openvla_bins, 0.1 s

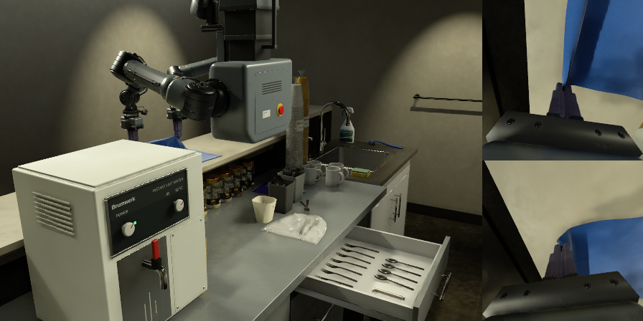R -307 -131 2116, 2 96 28, 80 16 -59, 3. L -471 -71 1904, 2 96 28, 80 16 -58, 4. Base. Camera 1667, -2 -96 -27

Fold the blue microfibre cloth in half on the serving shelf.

139 124 118 128 128 128 5 139 124 118 128 128 128 6 128 128 128
